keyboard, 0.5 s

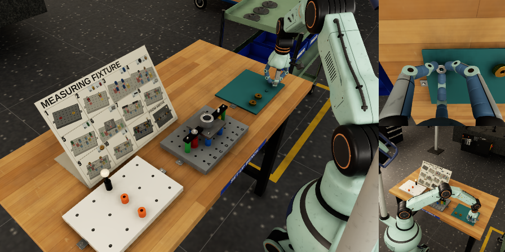R 382 752 1088, 0 100 1, -94 0 -35, 17, tips 0 -17 146, 14 7 146, -15 9 147. Base. Camera 1619, 1 69 73, 100 -1 0

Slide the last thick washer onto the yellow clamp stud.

> r4 x15
